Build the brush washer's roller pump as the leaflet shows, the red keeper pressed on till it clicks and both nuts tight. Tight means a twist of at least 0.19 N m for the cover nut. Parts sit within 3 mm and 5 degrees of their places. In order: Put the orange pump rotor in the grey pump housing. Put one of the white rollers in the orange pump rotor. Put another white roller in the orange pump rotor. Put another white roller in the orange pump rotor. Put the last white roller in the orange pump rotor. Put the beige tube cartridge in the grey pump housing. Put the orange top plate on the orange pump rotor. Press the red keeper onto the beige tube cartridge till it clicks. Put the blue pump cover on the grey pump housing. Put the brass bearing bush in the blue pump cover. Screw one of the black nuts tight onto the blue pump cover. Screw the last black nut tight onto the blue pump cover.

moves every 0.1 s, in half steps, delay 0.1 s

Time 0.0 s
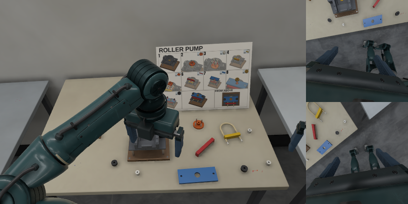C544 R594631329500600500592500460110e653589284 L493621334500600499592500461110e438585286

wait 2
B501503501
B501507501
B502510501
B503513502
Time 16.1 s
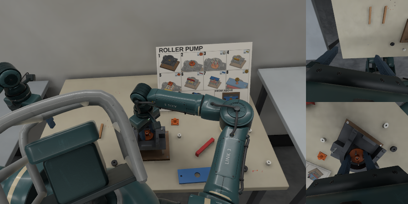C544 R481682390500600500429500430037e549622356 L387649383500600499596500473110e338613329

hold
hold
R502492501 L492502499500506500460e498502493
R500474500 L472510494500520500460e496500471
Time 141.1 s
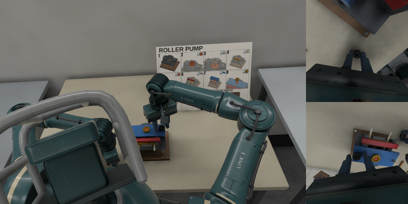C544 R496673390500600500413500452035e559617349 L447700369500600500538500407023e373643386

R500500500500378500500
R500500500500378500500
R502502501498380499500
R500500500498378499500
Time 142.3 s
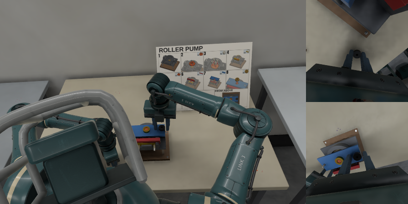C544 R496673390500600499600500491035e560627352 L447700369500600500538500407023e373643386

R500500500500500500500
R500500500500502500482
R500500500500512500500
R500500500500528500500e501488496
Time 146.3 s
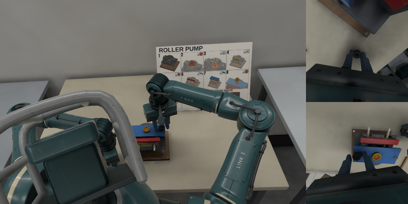C544 R496673390500600499408500461034e559617349 L447700369500600500538500407023e373643386

R500500500499378502500
R500500500500378500500
R500500500502378501500
R500500500500380500500
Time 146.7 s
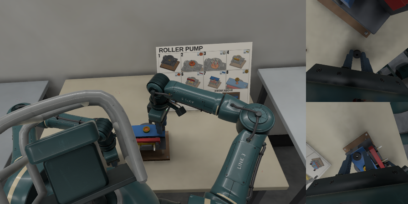C544 R496673390500600499484500401034e560622350 L446700369500600500538500407023e373643386

R500502500500380500500e501512503
R500500500500376500500
R500500500500378500500
R500500500500378500500
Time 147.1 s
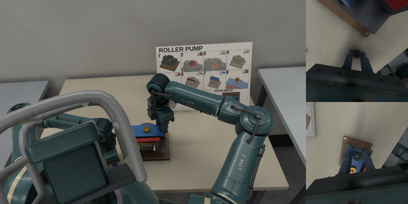C544 R496673390500600499567499425034e560625351 L447700369500600500538500407023e373643386

R500500500500378500500
R500500500500386500500e499506502
R500500500500428500500
R500500500500474500500
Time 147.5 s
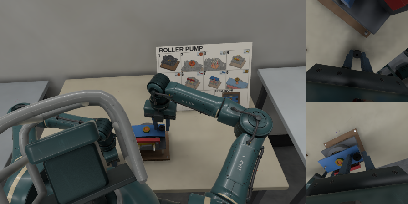C544 R496673390500600500599500488034e560627351 L447700369500600500538500407023e373643386

hold
hold
R500500500500512500482
R500500500500530500500
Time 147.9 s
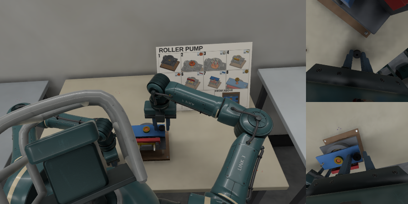C544 R496673390500600499600500490033e560627351 L447700369500600500538500407023e373643386

R500500500500566500500
R498500499500598500500
R498500499500616500500
R498500499500620500500
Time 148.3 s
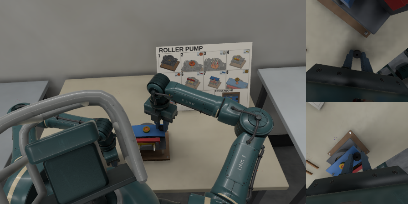C544 R496673390500600500574500433023e560625351 L447700369500600500538500407023e373643386

R498500499500620500500e497482497
R498500499500620500500
R498500499500620500500
R498500499500620500500
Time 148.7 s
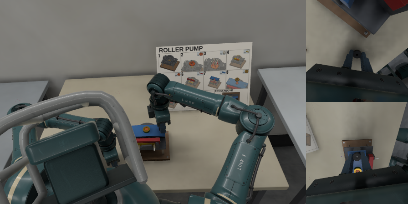C544 R496673390500600499506499400023e560622350 L447700369500600500538500407023e373643386

R498500499500620500500
R497500501500620500500
R497500501500618500500e495478496
R497500501500618500500
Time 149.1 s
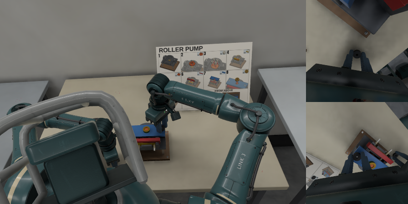C544 R496673390500600499427500431023e559620350 L447700369500600500538500407023e373643386

R497500501500620500500
R497500501500618500500
R497500501500618500500
R499500502501618498500
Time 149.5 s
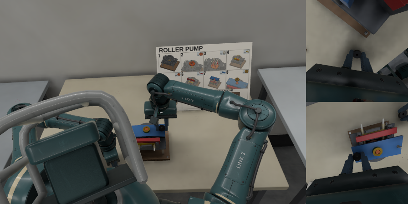C544 R496673390500600499401500512023e559615349 L447700369500600500538500407023e373643386

R499500502501620498500e492472493
R500500500500620500500
R500500500500620500500
R500500500500620500500
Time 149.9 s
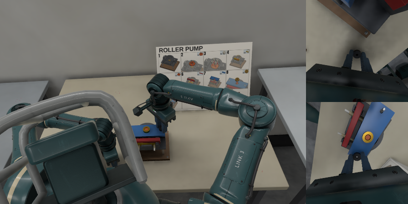C544 R496673390500600499446500584023e558610347 L446700369500600500538500407023e373643386

R500502500499620497500
R500502500499612497500
R500502500500572500500
R500502500500518500515
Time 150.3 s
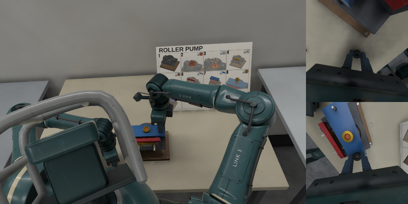C544 R496673390501600499525501597023e555606346 L446700369500600500538500407023e373643386

R500500500500454500512
R500500500500406500500e507516505
R500500500499382502500
R500500500499378502500
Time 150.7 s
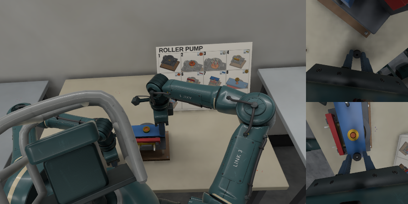C544 R496673390500600499473501596035e556608347 L447700369500600500538500407023e373643386

R499498502500378500500
R500500500500380500500
R500500500502378501500
R500500500501378503500e507518503
